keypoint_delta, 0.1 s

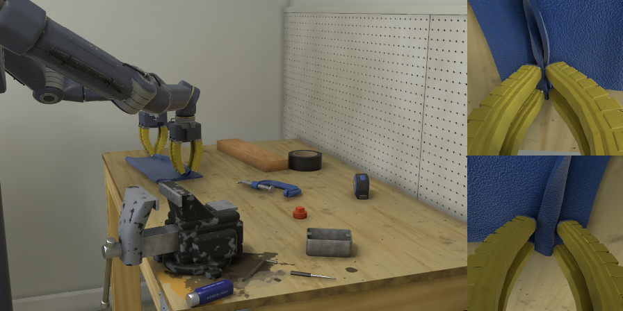R -155 505 1872, 0 100 0, 88 0 48, 22. L -288 505 2107, 0 100 0, -88 -1 -47, 2. Camera 531, 0 24 97, 100 1 0

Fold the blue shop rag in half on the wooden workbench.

R500500500486500493515500508 L500501500466500482533500518
